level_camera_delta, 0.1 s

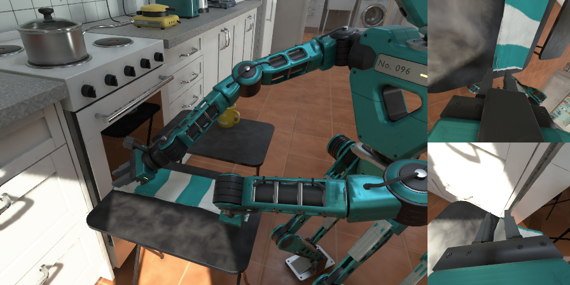R -277 522 623, -83 56 5, -18 -35 92, 26. L 74 524 499, 18 82 55, 27 -58 77, 26. Camera 1160, 1 53 85, 100 -1 0

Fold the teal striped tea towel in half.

R508481491485508496500 L500481489484500505500
